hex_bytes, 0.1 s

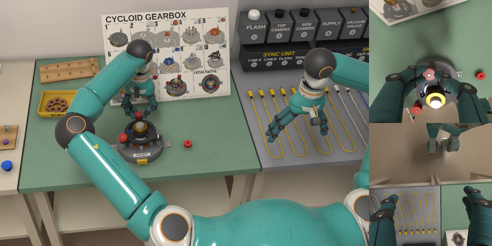R 334 876 817, 0 100 0, -99 0 -13, 126, tips 0 -75 146, 12 74 147, -12 74 147. L -103 993 994, -4 100 1, 99 4 -13, 14, tips 0 15 145, 12 -15 146, -12 -16 146. Base. Camera 1081, 3 72 69, 100 -4 0

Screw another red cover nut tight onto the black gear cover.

80080080080080080000080080080080080080080080080080080080080180DAC3FFF800800800800800800800800800800800800
